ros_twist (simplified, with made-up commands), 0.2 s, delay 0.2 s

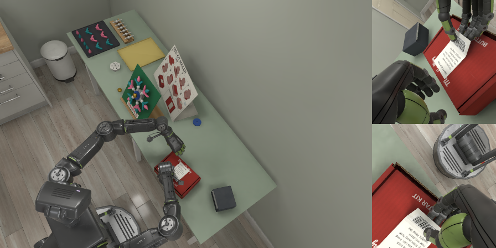R 538 -15 953, 64 16 -75, -72 -22 -66, 10, tips 15 35 124, 22 59 126, 4 60 125, -12 60 121, -28 62 109. L 630 103 985, 20 1 -98, -6 100 0, 30, tips 15 -24 124, 21 -69 125, 4 -70 125, -12 -70 122, -28 -72 109. Base. Camera 224 -346 2444, 34 34 -88, 82 -57 10

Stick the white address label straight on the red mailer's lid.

right_twist: {linear: {x: 0.000, y: 0.000, z: 0.000}, angular: {x: 0.00, y: 0.00, z: 0.00}}
right_gripper: {position: 0.010}
right_thumb: {thumb_x: 0.000, thumb_y: 0.000, thumb_z: 0.000}
right_index: {index_x: -0.006, index_y: 0.004, index_z: 0.000}
right_middle: {middle_x: 0.000, middle_y: 0.000, middle_z: 0.000}
right_ring: {ring_x: 0.000, ring_y: 0.000, ring_z: 0.000}
right_little: {little_x: 0.000, little_y: 0.000, little_z: 0.000}
left_twist: {linear: {x: 0.000, y: 0.000, z: 0.000}, angular: {x: 0.00, y: 0.00, z: 0.00}}
left_gripper: {position: 0.030}
left_thumb: {thumb_x: 0.000, thumb_y: 0.000, thumb_z: 0.000}
left_index: {index_x: 0.000, index_y: 0.000, index_z: 0.000}
left_middle: {middle_x: 0.000, middle_y: 0.000, middle_z: 0.000}
left_ring: {ring_x: 0.000, ring_y: 0.000, ring_z: 0.000}
left_little: {little_x: 0.000, little_y: 0.000, little_z: 0.000}
cmd_vel: {linear: {x: 0.000, y: 0.000}, angular: {z: 0.00}}
